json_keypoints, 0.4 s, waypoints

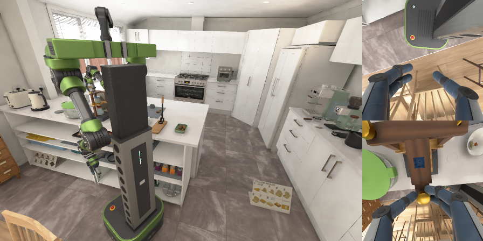R 771 -137 1226, -1 0 -100, -92 -39 0, 19, tips 0 -19 144, 12 12 144, -12 21 147. L 37 220 840, 0 0 -100, -100 0 0, 40, tips 0 29 145, 12 -28 146, -12 -28 146. Base. Camera -902 491 1675, 55 -71 -44, -78 -62 4
{"right": {"points": [771.1, -137.2, 1346.2, 788.2, -129.6, 1226.1, 752.8, -144.7, 1226.2], "thumb": [0.0, -18.9, 143.7], "index": [11.5, 12.4, 144.0], "middle": [-11.5, 21.0, 146.6]}, "left": {"points": [37.1, 219.5, 960.1, 7.1, 219.7, 840.2, 66.7, 219.9, 840.1], "thumb": [0.0, 28.8, 145.0], "index": [11.5, -27.9, 146.4], "middle": [-11.5, -27.9, 146.4]}, "base": [0.0, 0.0, 0.000]}

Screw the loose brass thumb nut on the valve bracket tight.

{"right": {"points": [770.9, -136.8, 1344.7, 776.2, -115.4, 1224.6, 765.3, -158.4, 1224.7], "thumb": [0.0, -20.9, 143.2], "index": [11.5, 15.9, 144.0], "middle": [-11.5, 23.7, 146.1]}, "left": {"points": [37.1, 219.2, 960.2, 7.1, 219.5, 840.3, 67.0, 219.7, 840.2], "thumb": [0.0, 29.1, 145.1], "index": [11.5, -27.3, 146.5], "middle": [-11.5, -27.3, 146.5]}, "base": [0.1, 0.1, 0.000]}
